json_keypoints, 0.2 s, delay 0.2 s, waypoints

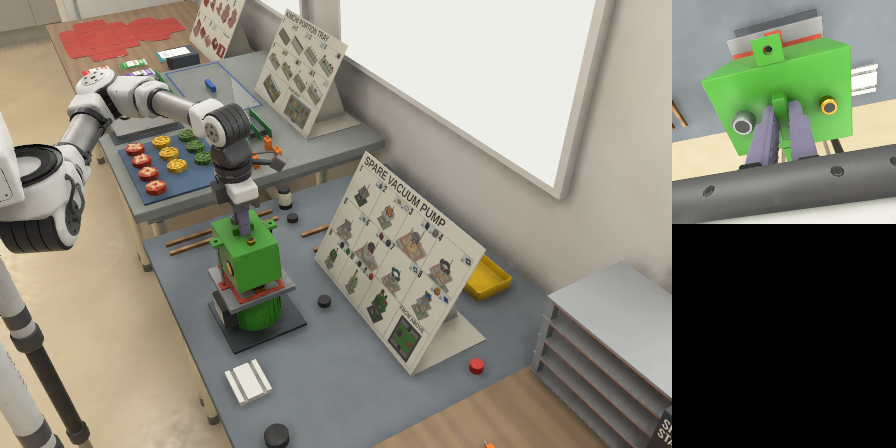R 575 -16 251, -1 0 -100, 0 -100 0, 12. Base. Camera 312 -935 953, 36 71 -60, 88 -48 -3
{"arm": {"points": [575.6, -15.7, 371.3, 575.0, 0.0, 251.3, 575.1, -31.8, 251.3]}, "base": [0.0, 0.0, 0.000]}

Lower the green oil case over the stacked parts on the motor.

{"arm": {"points": [574.6, -15.4, 367.8, 575.0, -5.5, 247.8, 575.1, -25.5, 247.8]}, "base": [-0.1, -0.3, 0.000]}
